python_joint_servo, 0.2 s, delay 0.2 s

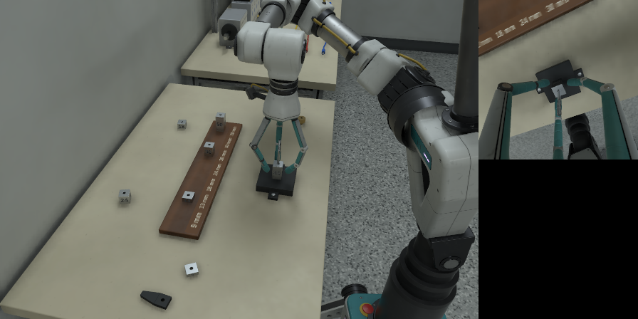R joints 133 47 -99 125 -67 89 49, 396 -113 57, 0 1 -100, -90 -44 0, 43, tips 0 -28 199, 24 14 199, -24 14 199. Torso joints 180. Base. Camera 475 654 667, 1 -79 -61, -100 -2 0
arm.servo_j([2.318, 0.826, -1.732, 2.175, -1.163, 1.558, 0.864])
arm.gripper.move(0.043)
arm.move_thumb(0.000, -0.028, 0.199)
arm.move_index(0.024, 0.014, 0.199)
arm.move_middle(-0.024, 0.014, 0.199)
torso.move(0.180)
base.move(0.000, 0.000, 0.000)

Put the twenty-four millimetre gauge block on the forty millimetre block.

arm.servo_j([2.416, 0.798, -1.659, 2.043, -1.029, 1.686, 0.734])
